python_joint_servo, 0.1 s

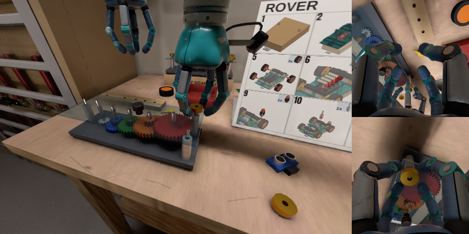R joints 90 5 -71 80 84 -92 -75, 370 99 84, -1 -1 -100, -97 25 1, 35, tips 0 -24 124, 24 0 123, 0 24 123, -24 0 123. L joints 78 71 -61 112 -81 96 89, 426 284 173, 0 0 -100, 86 50 0, 36, tips 0 25 123, 24 0 123, 0 -25 123, -25 0 123. Torso joints 407. Base. Head 26 33. Camera 157 39 199, 75 37 -55, 44 -90 0
right.servo_j([1.564, 0.094, -1.236, 1.393, 1.473, -1.610, -1.301])
right.gripper.move(0.035)
right.move_thumb(0.000, -0.024, 0.124)
right.move_index(0.024, 0.000, 0.123)
right.move_middle(0.000, 0.024, 0.123)
right.move_ring(-0.024, 0.000, 0.123)
left.servo_j([1.367, 1.242, -1.057, 1.956, -1.418, 1.667, 1.551])
left.gripper.move(0.036)
left.move_thumb(0.000, 0.025, 0.123)
left.move_index(0.024, 0.000, 0.123)
left.move_middle(0.000, -0.025, 0.123)
left.move_ring(-0.025, 0.000, 0.123)
torso.move(0.407)
base.move(0.000, 0.000, 0.000)
head.move(0.454, 0.577)

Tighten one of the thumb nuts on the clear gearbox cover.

right.servo_j([1.571, 0.094, -1.243, 1.394, 1.479, -1.606, -1.752])
left.move_index(0.025, 0.000, 0.123)
left.move_ring(-0.024, 0.000, 0.123)
